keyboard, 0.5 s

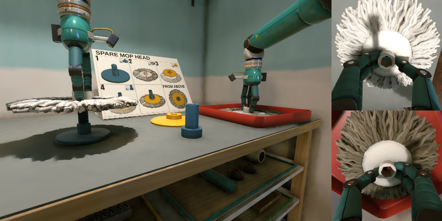R 322 78 609, 0 100 0, 19 0 98, 28, tips 0 -23 145, 12 24 146, -12 21 146. L -183 11 347, 0 100 0, 37 0 -93, 29, tips 0 24 145, 12 -23 147, -12 -20 146. Base. Camera 112, 0 14 99, 100 0 0

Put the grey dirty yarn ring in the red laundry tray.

R> r3 z19 thumb 0 -33 9 index 0 30 7 middle 0 29 6 L> x15
